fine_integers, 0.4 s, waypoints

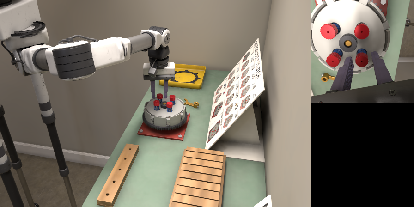R 649 133 116, 0 0 -100, -97 -22 0, 34. Base. Camera 895 -813 685, -23 82 -53, 97 25 -3
64879,13318,11596,24555,-19557,-4,3358,0,0,0

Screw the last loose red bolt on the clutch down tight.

64858,13237,11519,26946,-16112,2,3421,-2,-45,-4
